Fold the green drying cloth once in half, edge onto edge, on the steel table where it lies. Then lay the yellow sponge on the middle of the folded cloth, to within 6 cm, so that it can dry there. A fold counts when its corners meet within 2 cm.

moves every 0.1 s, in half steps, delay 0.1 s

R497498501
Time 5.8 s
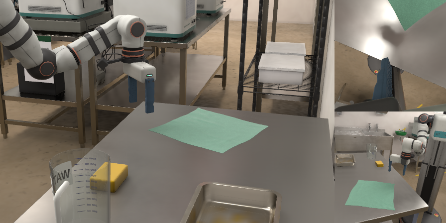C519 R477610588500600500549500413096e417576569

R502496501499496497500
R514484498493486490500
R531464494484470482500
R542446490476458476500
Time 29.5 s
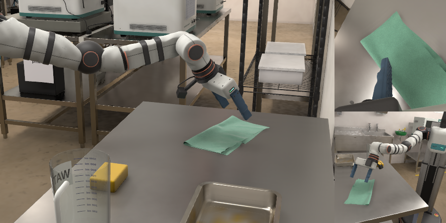C519 R545608579550582528547501412095e450568558

R496452500e500454500
R496452500e502452501
R497452501e502452501
R497458501e502456501
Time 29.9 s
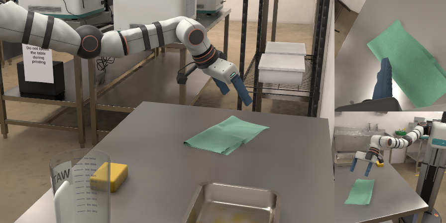C519 R545598579550582528547502412095e450558558

R496460500e500460500
R496456500e500458500
R496456500e500454500
R496454500e502454501
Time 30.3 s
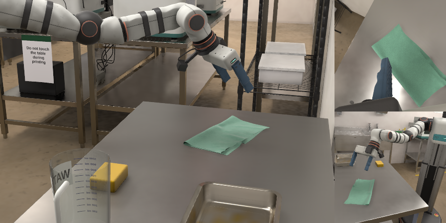C519 R545588579550582528547501412095e450547558

R496456500e502454501
R497462501e500454500
R497474501e500462500
R497484501e500480500
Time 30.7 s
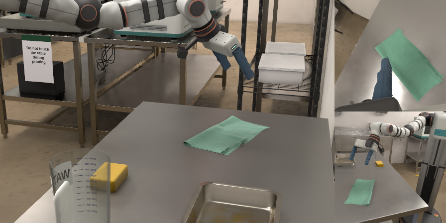C519 R545580579550582528547501412095e450538558

Re500494500
R496498500
hold
hold
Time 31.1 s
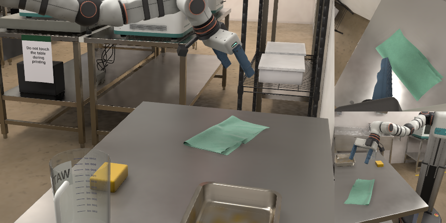C519 R545580579550582528547502412095e450537558

hold
R474508480489496504500
R449522457476490509497
R433528444473488512500
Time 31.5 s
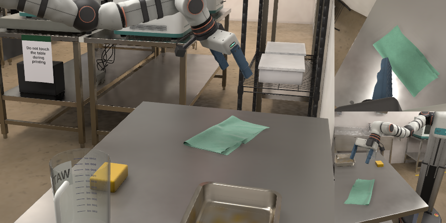C519 R542581576547585524549498413095e449540557

R427530438472486514495
R425530438472484514500
R425532438472482514500
R425532438474482514500
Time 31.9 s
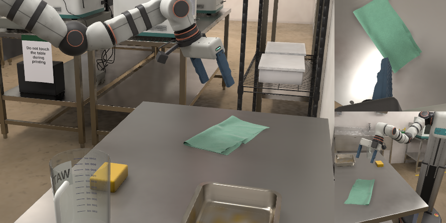C519 R527588563537592510559485420090e442555550

R426532436476482513496
R426532436479482512500
R426532436481482513500
R426532436481482513500
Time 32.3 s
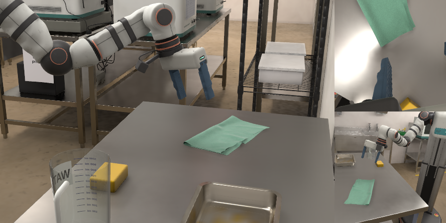C519 R511595549528596498570478432086e434565539

R426532436479482512497
R426530436478484510500
R425530438478484510500
R425528438476482509500
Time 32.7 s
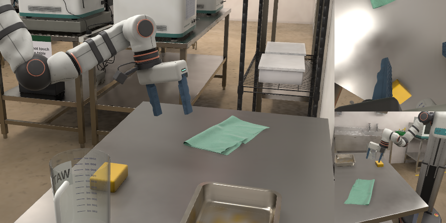C519 R495602535522597487580474445083e424570524

R426528436474482510496
R428528437472484509500
R427528438469484510500
R427528438466484511500
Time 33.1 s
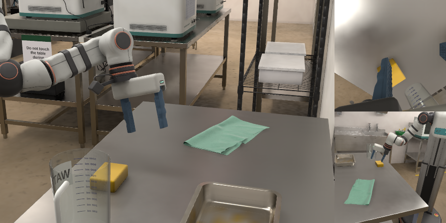C519 R480608522519594470587470462079e411569510

R429526437466486511497
R433524444469486510500
R443522452473488512500
R467512472483494508500
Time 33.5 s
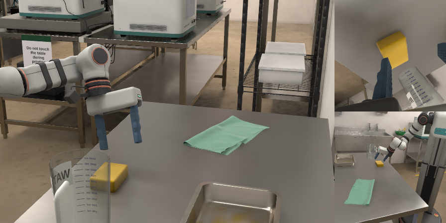C519 R465614509516586451593470479076e399569503

hold
hold
hold
hold
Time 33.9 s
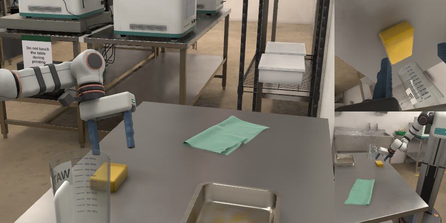C519 R462615506515583447594472482076e395569503

hold
hold
R501500503
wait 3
R494522489496504514500
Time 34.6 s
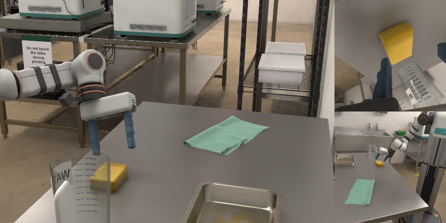C519 R462615506515583447594472482076e395569503

R488546473495508526503
R489548471495508526500
R491540476495506522500
R492522488496502514500
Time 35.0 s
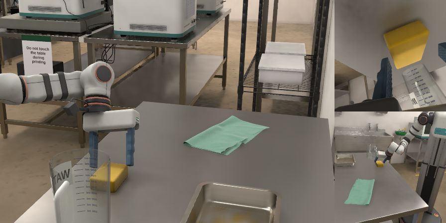C519 R460623501498583444597487477079e399572509

R496506498498500504500
hold
R499498502501500498481
hold
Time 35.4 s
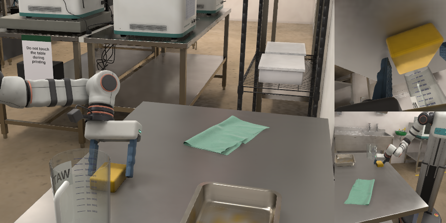C519 R460625500494582443597491477079e400572509

hold
hold
R499498502498500499488
hold
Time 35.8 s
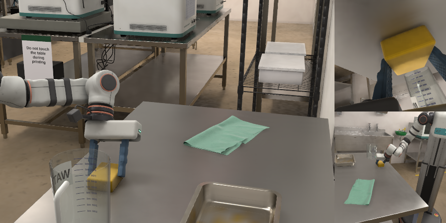C519 R460625500495582443597490477056e399572509

hold
hold
R500498504502500501500
R505482518512500499500
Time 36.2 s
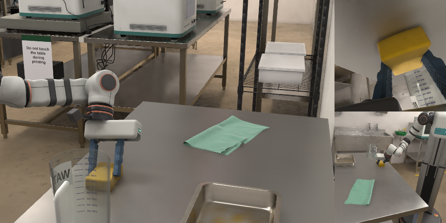C519 R460625500495582443597490477049e399572509

R512464532520500494500
R516454538525498494500
R516456538524498495500
R508474526514500498500
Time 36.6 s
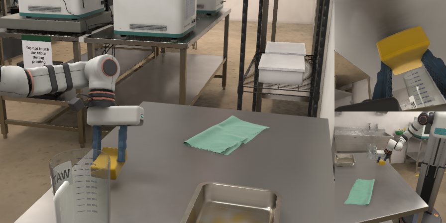C519 R463618506499590456597490477049e402566501

hold
R500498504
hold
R504496506503498499500
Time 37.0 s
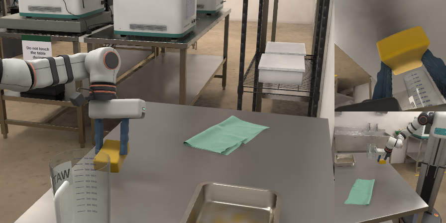C519 R463616508499591459597490476049e405562497

R526488520509486500500
R549476537513472499500
R567468550516462498500
R575466558517456497500
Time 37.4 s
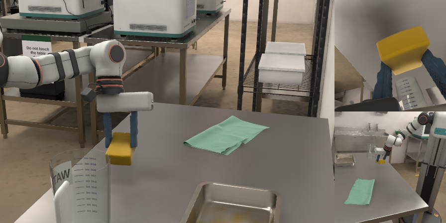C519 R473611515506595468599491494049e410562500

R577464559515454496500
R577462559514454493500
R577462559510454492500
R575462558507454490500
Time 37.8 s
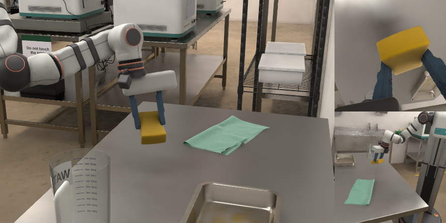C519 R488604525517597481597487523049e417565508

R577460559502456490500
R577460559499456488500
R575460558494456489500
R576460556491458487500
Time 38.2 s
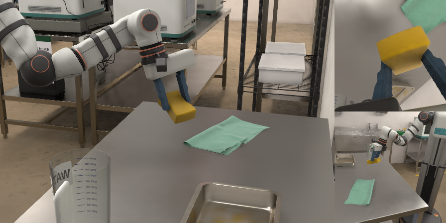C519 R505596537528595490582481553049e427567524

R575460558486458487500
R575460558484458486500
R575458558482458485500
R574458555478460486500
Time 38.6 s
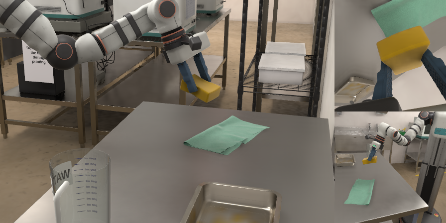C519 R522587550539592491560482578049e437562543

R574460555476460485500
R573462557476462485500
R568464553477466487500
R556468545479470488500
